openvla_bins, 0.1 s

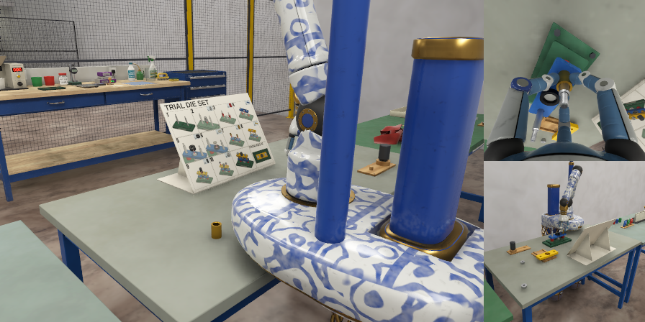R 184 6 1125, -1 95 31, -72 -22 66, 19, tips 0 -17 145, 15 9 145, -16 9 145. Base. Camera 442, 1 -95 -30

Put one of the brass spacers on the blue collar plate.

128 128 128 128 128 128 38 128 125 129 131 130 129 124 130 129 128 128 128
